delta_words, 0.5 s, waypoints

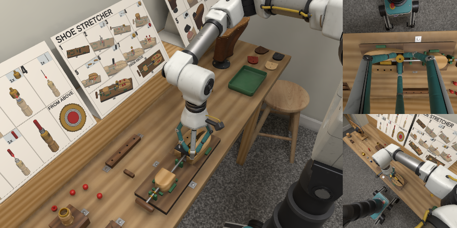R 69 765 616, 0 100 0, -91 0 -42, 23, tips 0 -18 200, 16 9 199, -16 9 200. Base. Camera 835, 0 69 72, 100 0 0

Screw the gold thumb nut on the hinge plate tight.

R right 0 cw 12 close 19t500516495i481489493m520488492
